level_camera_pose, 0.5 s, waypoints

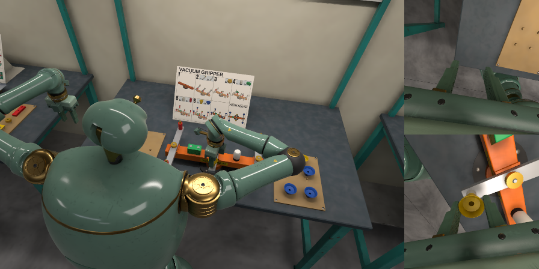R 72 879 687, 0 100 1, 36 -1 93, 40. L -554 777 822, 0 100 0, 98 0 -19, 45. Base. Camera 1019, 2 72 69, 100 -3 0
R518720422500600501536499593040 L361694455500600500598500481045 B500500500

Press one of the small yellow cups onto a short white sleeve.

R518719422500600501535499594057 L361694456
